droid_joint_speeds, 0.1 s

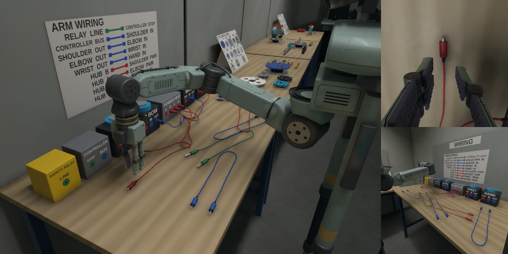R joints 15 103 -83 93 104 -97 -11, 673 283 74, -1 -1 -100, 100 1 -1, 30. Torso joints 618. Base. Camera 208 786 547, 41 -79 -46, -88 -47 0

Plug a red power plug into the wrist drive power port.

[-0.04, 0.00, -0.01, -0.02, -0.03, 0.00, -0.01, 0.75, 0.000, 0.000, 0.000, 0.00]
